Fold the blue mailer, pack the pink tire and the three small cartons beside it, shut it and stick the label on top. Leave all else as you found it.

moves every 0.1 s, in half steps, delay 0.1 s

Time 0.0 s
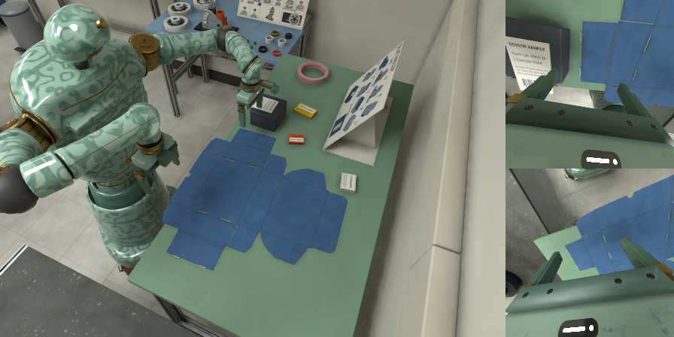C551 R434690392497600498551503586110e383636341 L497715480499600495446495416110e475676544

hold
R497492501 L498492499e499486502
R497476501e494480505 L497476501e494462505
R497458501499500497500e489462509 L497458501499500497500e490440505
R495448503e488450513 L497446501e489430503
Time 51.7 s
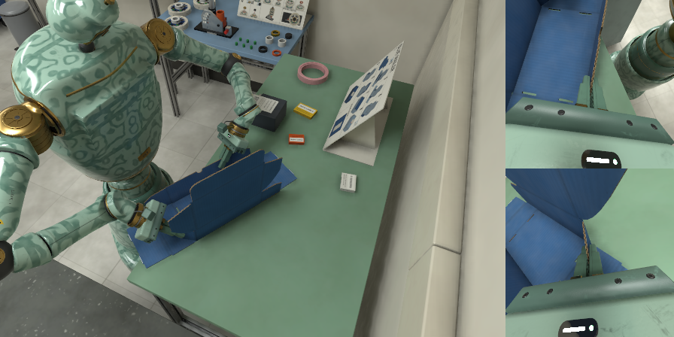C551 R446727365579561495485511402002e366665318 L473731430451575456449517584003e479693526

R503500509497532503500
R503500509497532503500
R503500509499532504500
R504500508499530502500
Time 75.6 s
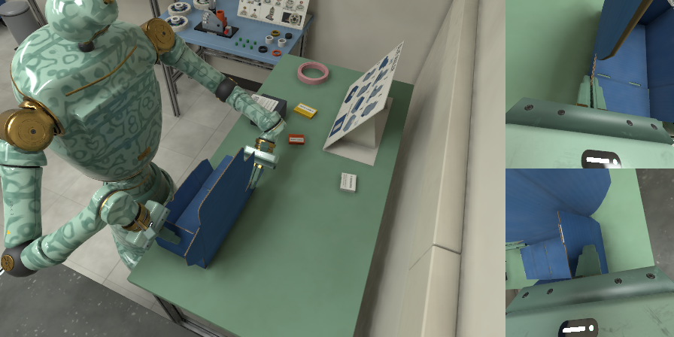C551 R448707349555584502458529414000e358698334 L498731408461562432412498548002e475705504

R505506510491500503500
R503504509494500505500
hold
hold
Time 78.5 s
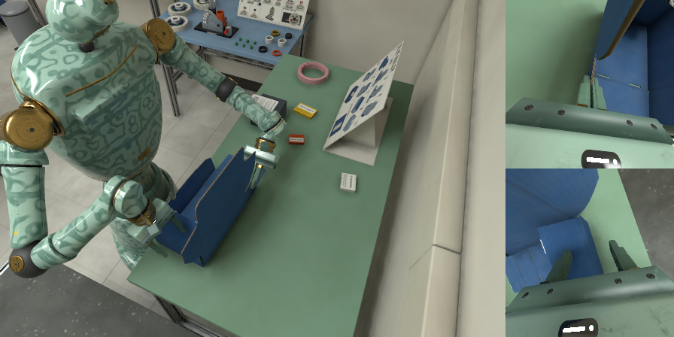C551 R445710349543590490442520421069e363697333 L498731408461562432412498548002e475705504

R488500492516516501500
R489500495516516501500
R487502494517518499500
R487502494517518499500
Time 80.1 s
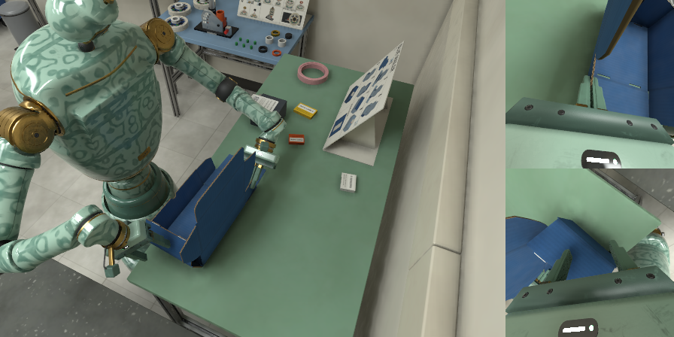C551 R432713343548587512416550478070e342694333 L498731408461562432412498548002e475705504

R480508496516518497500e466512521
R475508499514518494500
R470510501513518493500
R465510504513520493500
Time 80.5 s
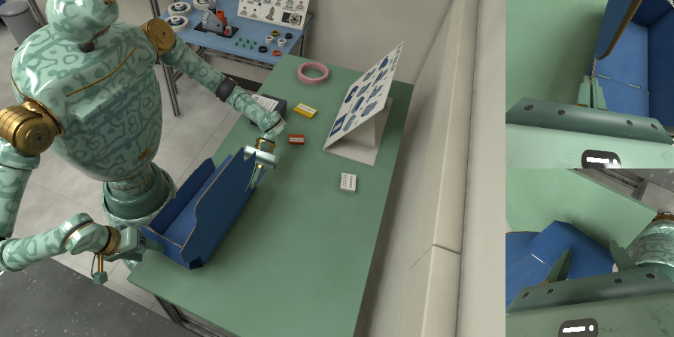C551 R428715342553583515416554494070e334696338 L498731408461562432412498548002e475705504

R465510504513520493500
R470508503510516495500
R478506504507510498500
R487504502503506499500
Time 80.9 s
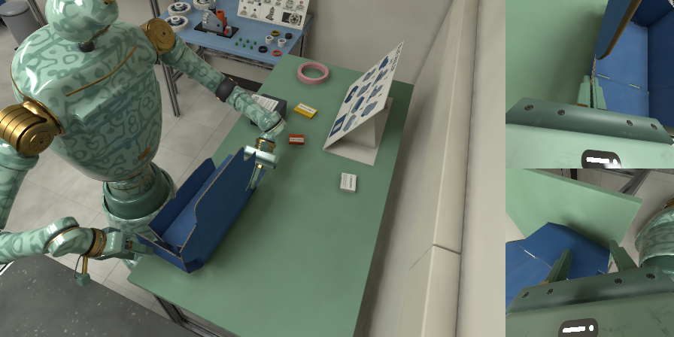C551 R420717342559579514419558511070e324699346 L498731408461562432412498548002e475705504

hold
R500500500
hold
R500500500502500501528
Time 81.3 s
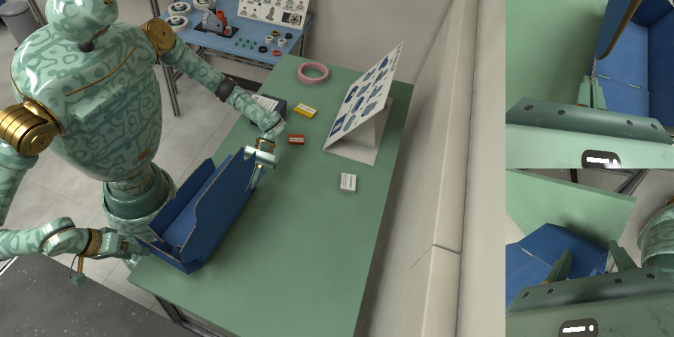C551 R419717343560579514420559513070e322699348 L498731408461562432412498548002e475705504

R499500504
R497502510504502499500
R495506515510504501500
R494506519513504500500
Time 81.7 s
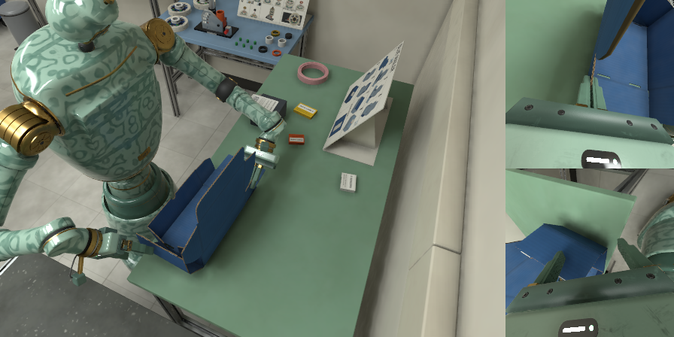C551 R418718343560578515420559515098e322699349 L498731408461562432412497548002e475705504

R497504522513504500500e498510514
R505500525515502498500
R511498526515500498500
R514496528515498498500
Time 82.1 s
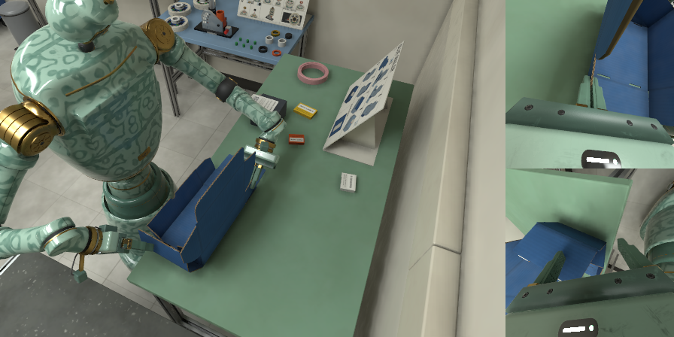C551 R418719348561576521421557523098e321701351 L498731408461562432412498548002e475705504

R516494530514498496500
R515496532514500496500
R517498533513498498500
R517498533513496498500e517516505
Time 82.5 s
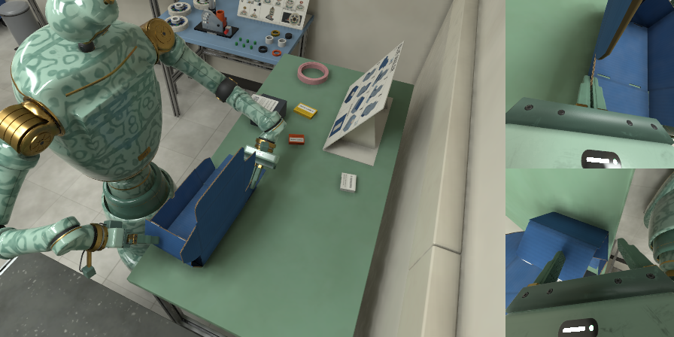C551 R421718354563572529422556529098e323702351 L498731408461562432412498548002e475705504

R518500531511496497500
R521504534509496497500
R521506534505496497500
R519508533503498499500
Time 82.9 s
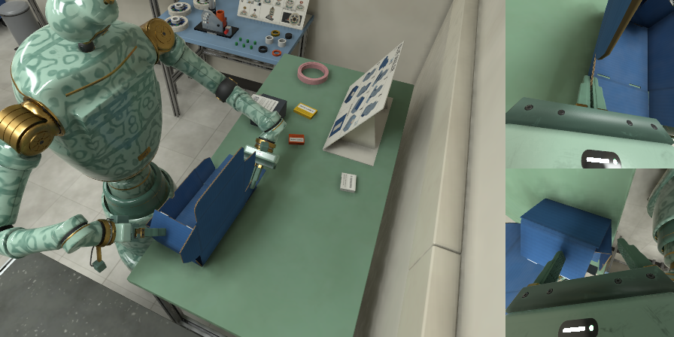C551 R425719360563569536422555531098e327706352 L498731408461562432412498548002e475705504

R514508528
R509508519
hold
hold
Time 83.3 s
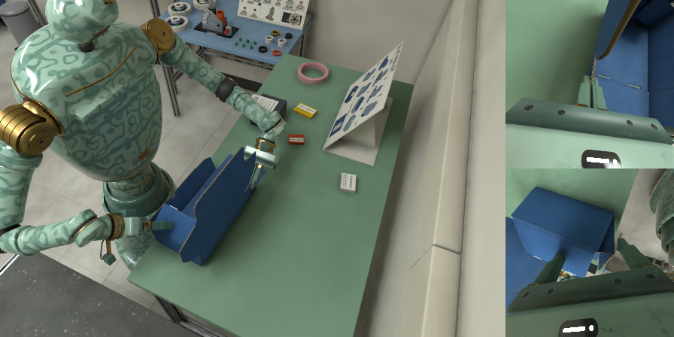C551 R428721366563568538423555531098e330708354 L498731408461562432412497548002e475705504

R501502503502498501500
hold
hold
R512498502500500500476
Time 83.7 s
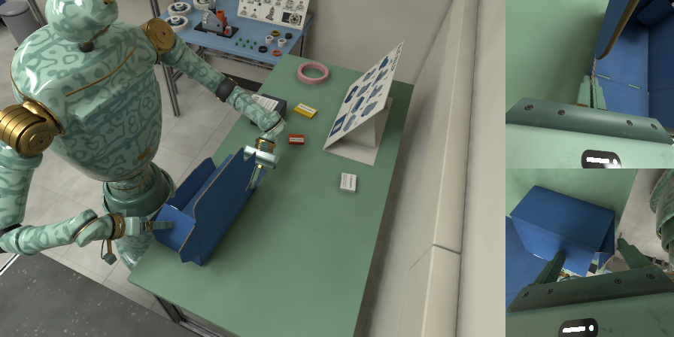C551 R428721366563567538423555531098e330709354 L498731408461562432412498548002e475705504

R520496502
R516498501
hold
hold
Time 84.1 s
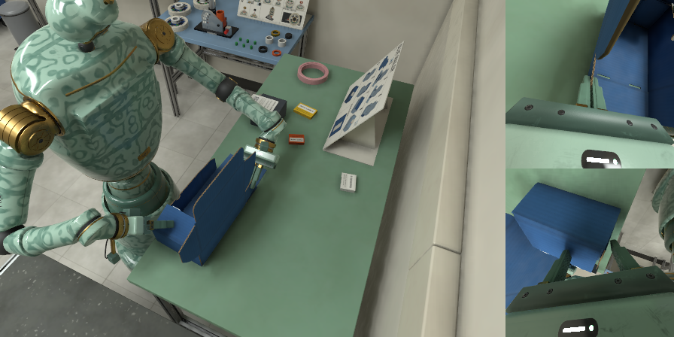C551 R431720366563567538423555531074e333709353 L498731408461562432412498548002e475705504

R499500502
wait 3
R501504503
R501508503e506508508
R503510505e505510510
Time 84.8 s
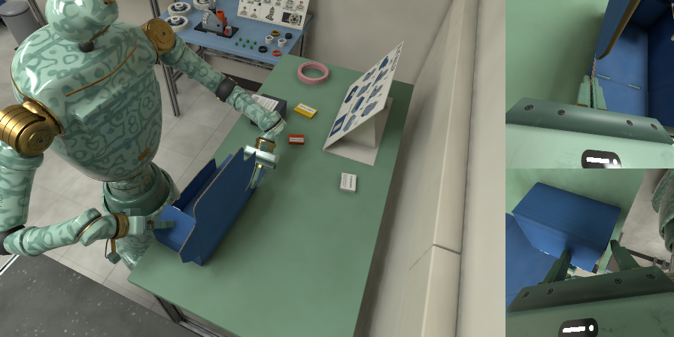C551 R431720366563567538423555531074e333709353 L498731408461562432412498548002e475705504

R502512507e503508509
R502512507e501506511
R502512507
R502512507
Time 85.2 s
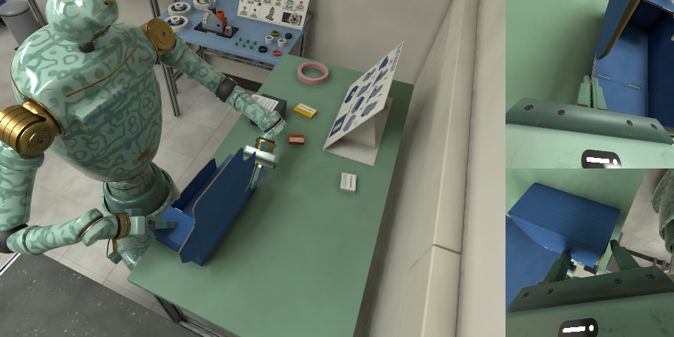C551 R431722367564567538423555531074e333711355 L498731408461563432412498548002e475705504

R501514504
R499514502
R500514500
R502514501
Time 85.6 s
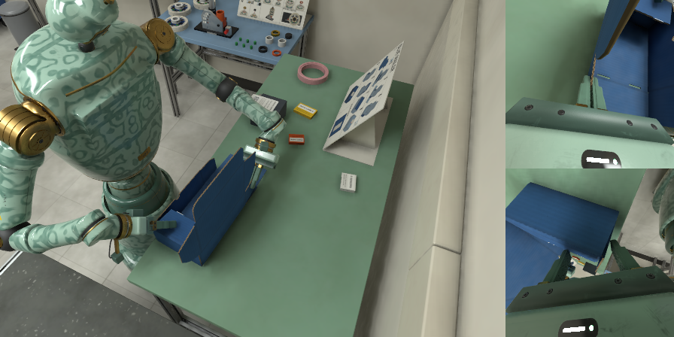C551 R432724368564567538423555531074e333712357 L498731408461563432412498548002e475705504

R502514501499500502500
R502514501
R502512501
R502510501
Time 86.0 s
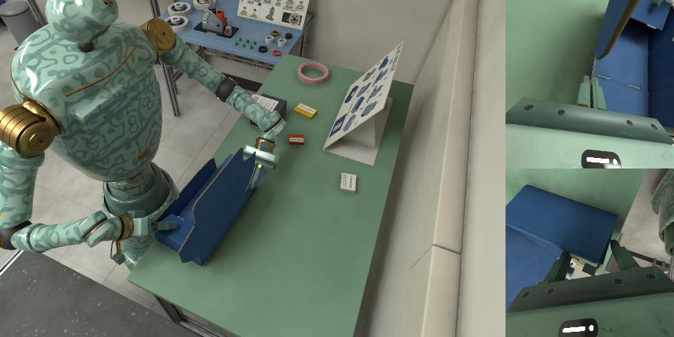C551 R432727369563567538423555531074e333712359 L498731408461563432412498548002e475705504

hold
hold
hold
R498502499498498506514
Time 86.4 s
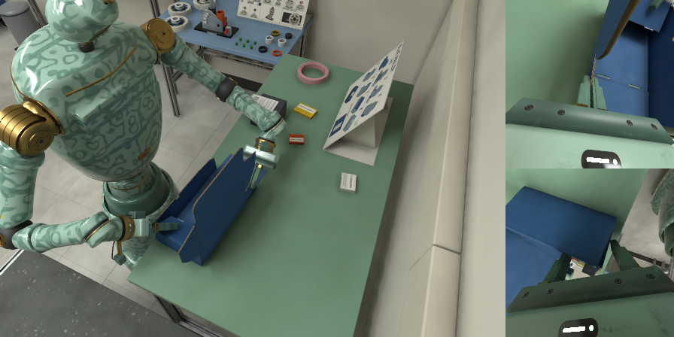C551 R432728369563567538423555531074e333713359 L498731408461563432412498548002e475705504

R497502497496496511500
R493500496492492518500
R491498495490490524500
R489496495490490526500e537472442
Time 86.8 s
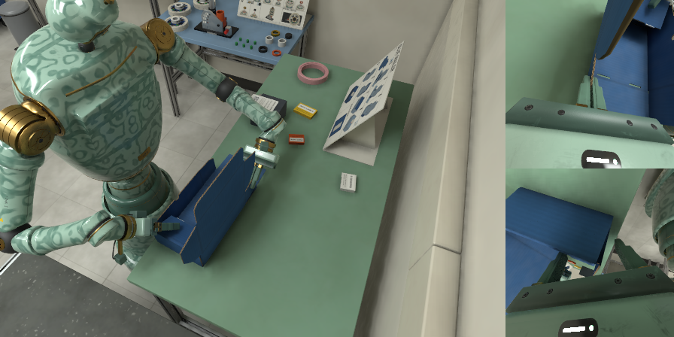C551 R432727368557573538418550527088e336711354 L498731408461563432412498548002e475705504

R490496493488488526500e541472448
R492496491487486521500
R495496490486482519500
R497498491484480516500
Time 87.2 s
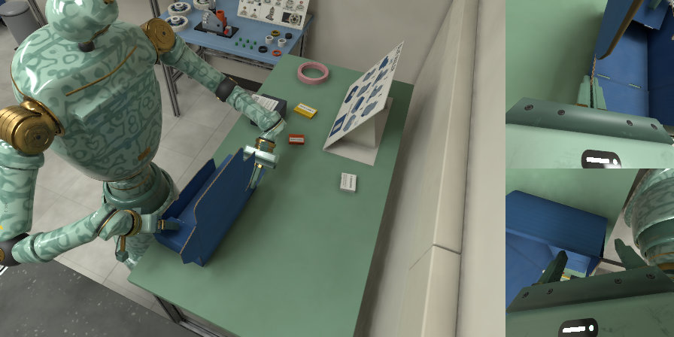C551 R430726367540584535409537515088e344705343 L498731408461563432412498548002e475705504

R497498489483480514500
R497498489484480512500
R497496489485478514500
R499496489485478514500
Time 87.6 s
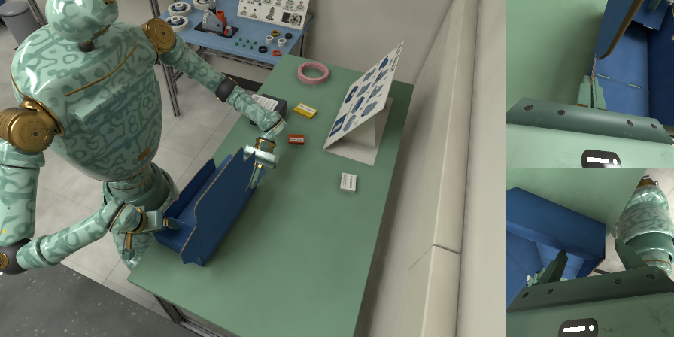C551 R430725365527592530404529498088e352700336 L498731408461563432412498548002e475705504

R499498489484478512500
R502500488485478508500
R504502489487476507500
R505502489488474505500
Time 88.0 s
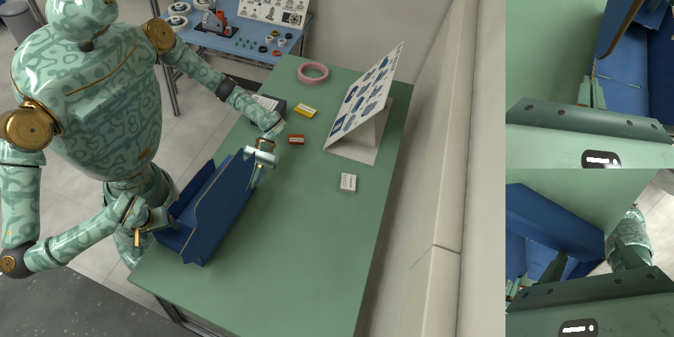C551 R431724363515596522404520479088e360696332 L498731408461563432412498548002e475705504

R505502491487474502500
R504502489487474502500e518502502
R504502489487474502500
R504502489487474502500
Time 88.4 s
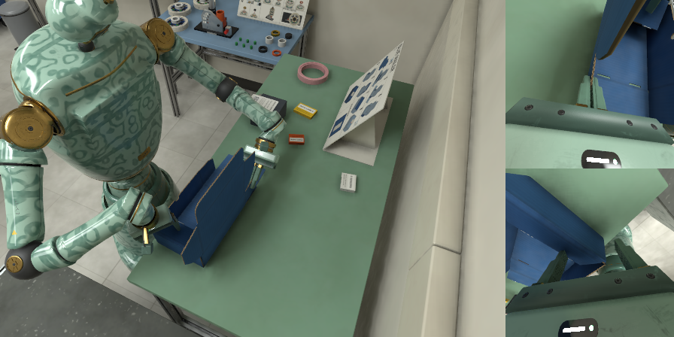C551 R433724361509598516410515459088e365694331 L498731408461563432412498548002e475705504

R504502489487474500500
R504504489487474500500
R505506491487474500500
R507508492490472499500
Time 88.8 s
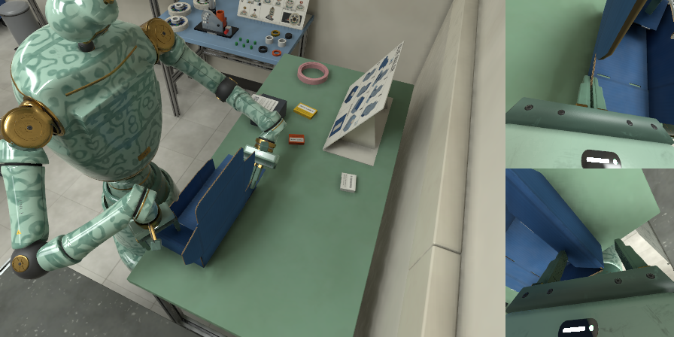C551 R434724359507599508420510441088e368694331 L498731408461563432412498548002e475705504

R508512494490472497500
R508512494490472497500
R508510494490474497500
R508512494490476497500
